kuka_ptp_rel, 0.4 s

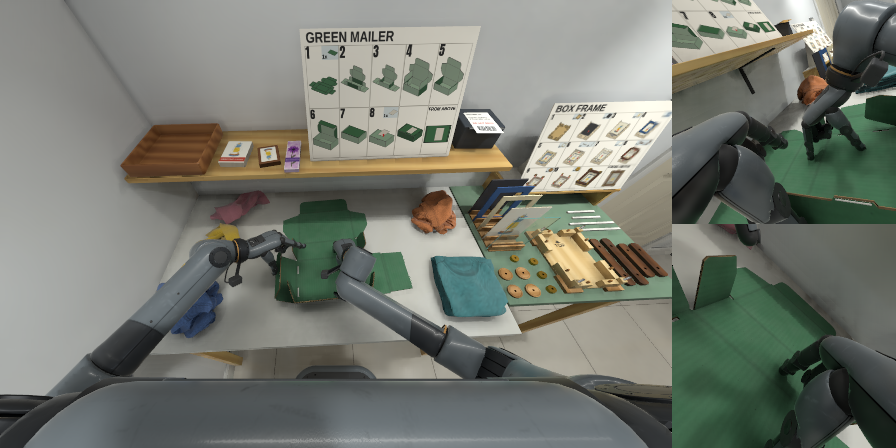R joints 9 20 -54 95 -10 -58 53, 487 -17 17, 2 1 -100, 98 21 3, 60, tips 12 -7 123, 28 96 127, 6 44 71, -13 41 63. L joints -8 43 -18 118 75 -42 -29, 456 145 108, 6 -42 -90, -67 65 -35, 72, tips 16 16 120, 28 -100 125, 6 -44 75, -13 -40 67. Torso joints 768. Base. Head 0 53. Camera 122 0 715, 60 0 -80, 0 -100 0

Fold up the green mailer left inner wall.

R: PTP_REL {A1 0.05, A2 -0.03, A3 0.00, A4 -0.08, A5 0.03, A6 0.00, A7 0.00}
R: GRIP(44.1)
R: SET_thumb({thumb_x -0.6, thumb_y 7.1, thumb_z 1.2})
R: SET_index({index_x -0.8, index_y -6.4, index_z 1.4})
R: SET_middle({middle_x 0.0, middle_y 0.0, middle_z -4.0})
R: SET_ring({ring_x 0.2, ring_y 0.0, ring_z -2.9})
L: PTP_REL {A1 1.35, A2 -3.55, A3 -3.67, A4 1.66, A5 -11.11, A6 0.65, A7 9.90}
L: GRIP(65.8)
L: SET_thumb({thumb_x 0.8, thumb_y -3.4, thumb_z 1.8})
